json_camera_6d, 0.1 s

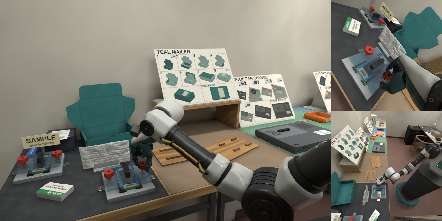R -78 180 715, 1 96 27, -72 -18 67, 23, tips 15 22 124, 15 75 126, 6 44 71, -10 40 62, -22 40 56. Base. Camera 427, -1 -96 -27
{"arm": {"position": [-0.078, 0.180, 0.715], "rotation": [-0.692, 0.204, -0.693, -0.722, -0.179, 0.669], "gripper": 0.023, "thumb": [0.015, 0.022, 0.124], "index": [0.015, 0.075, 0.126], "middle": [0.006, 0.044, 0.071], "ring": [-0.010, 0.040, 0.062], "little": [-0.022, 0.040, 0.056]}, "base": [0.000, 0.000, 0.000]}

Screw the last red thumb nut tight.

{"arm": {"position": [-0.067, 0.178, 0.724], "rotation": [-0.691, 0.203, -0.694, -0.723, -0.176, 0.668], "gripper": 0.021, "thumb": [0.016, 0.022, 0.124], "index": [0.015, 0.072, 0.125], "middle": [0.006, 0.044, 0.074], "ring": [-0.010, 0.040, 0.065], "little": [-0.021, 0.039, 0.060]}, "base": [0.000, 0.000, 0.000]}
